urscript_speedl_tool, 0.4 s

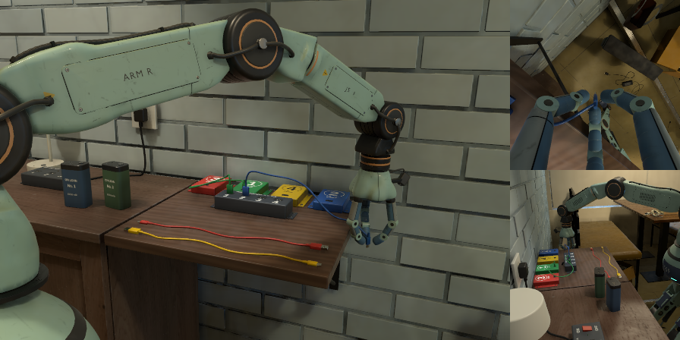R 245 377 867, -1 100 0, 0 0 -100, 19, tips 0 -18 147, 15 9 146, -15 9 147. Base. Camera 1159, 0 26 97, 100 -1 0

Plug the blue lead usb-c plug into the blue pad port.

speedl(in_tool([-0.001, 0.001, -0.001, 0.00, 0.00, 0.00]), a=5)
rq_move(232)
set_thumb([0.000, 0.015, 0.000])
set_index([-0.011, -0.005, 0.000])
set_middle([0.012, -0.008, 0.001])
set_base([0.000, 0.000, 0.000])
